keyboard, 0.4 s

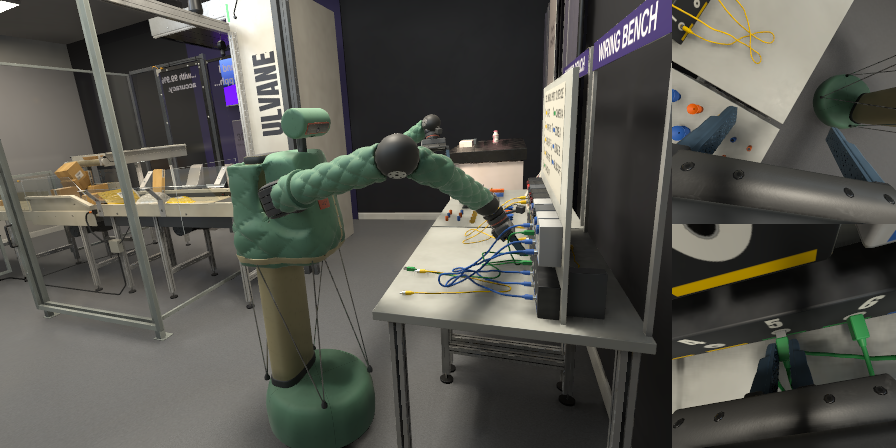R 608 477 1266, 52 83 -23, -41 0 -91, 14. L 457 209 1833, -4 91 -42, -99 0 10, 110. Base. Camera 1374, -2 24 97, 100 10 0

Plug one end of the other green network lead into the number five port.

R> d10 f1 s5 l1 x14
